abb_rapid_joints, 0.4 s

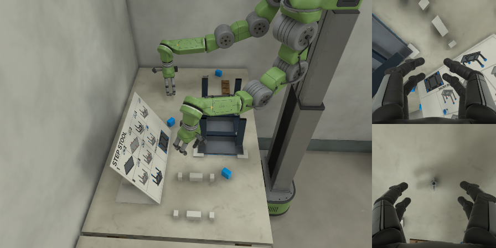R joints -8 23 36 29 146 107 -128, 611 -126 914, 0 0 -100, 20 -98 0, 105, tips 18 -60 147, 18 61 147, -18 61 147, -18 -61 147. L joints 33 -10 62 58 61 -136 -111, 468 403 1003, 13 -11 -99, 67 74 0, 37, tips 18 26 146, 18 -27 146, -18 -26 146, -18 27 146. Torso joints 837. Base. Camera 384 1127 1874, 8 -70 -71, -100 -8 -4
T_ROB_R: MoveAbsJ [-7.6,23.2,36.2,28.6,146.1,106.5,-128.0], vmax, fine, tool0;
T_ROB_R: g_MoveTo 105.0;
T_ROB_R: Set_thumb [18.5,-60.5,147.0];
T_ROB_R: Set_index [18.4,60.5,146.6];
T_ROB_R: Set_middle [-18.4,60.7,146.7];
T_ROB_R: Set_ring [-18.4,-60.9,146.8];
T_ROB_L: MoveAbsJ [33.4,-10.4,62.1,58.2,61.3,-136.4,-110.9], vmax, fine, tool0;
T_ROB_L: g_MoveTo 37.1;
T_ROB_L: Set_thumb [18.4,26.5,146.2];
T_ROB_L: Set_index [18.4,-26.6,146.0];
T_ROB_L: Set_middle [-18.4,-26.3,146.1];
T_ROB_L: Set_ring [-18.4,26.7,146.4];
Set_torso [836.9];
Set_base [0.0,0.0,0.0];

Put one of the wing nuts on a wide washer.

T_ROB_R: g_MoveTo 77.8;
T_ROB_R: Set_thumb [18.5,-51.0,147.1];
T_ROB_R: Set_index [18.4,40.8,146.6];
T_ROB_R: Set_middle [-18.4,41.0,146.7];
T_ROB_R: Set_ring [-18.4,-43.1,146.9];
T_ROB_L: g_MoveTo 36.9;
T_ROB_L: Set_thumb [18.4,25.7,146.2];
T_ROB_L: Set_index [18.4,-26.7,145.9];
T_ROB_L: Set_middle [-18.4,-26.4,146.0];
T_ROB_L: Set_ring [-18.4,26.8,146.3];
Set_base [0.1,-0.1,0.0];
